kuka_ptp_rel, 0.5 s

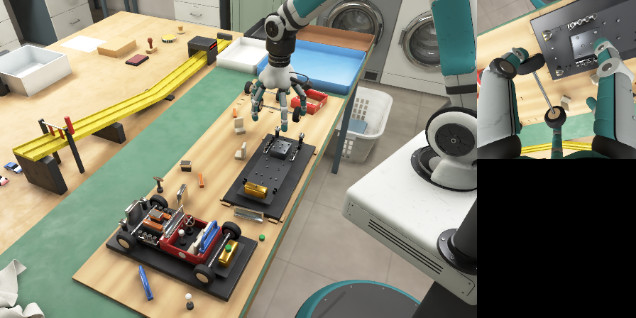R joints -3 20 113 0 47 -38, 539 25 133, 0 0 -100, 75 66 0, 137, tips 0 -80 148, 90 -29 145, 40 55 150, -47 68 146, -100 -32 140. Torso joints 687. Base. Camera -86 715 730, 57 -50 -65, -66 -75 0

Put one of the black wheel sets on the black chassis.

PTP_REL {A1 -4.65, A2 -4.09, A3 12.11, A4 0.03, A5 -7.98, A6 4.61}
GRIP(122.7)
SET_ring({ring_x -1.0, ring_y -1.3, ring_z -0.2})
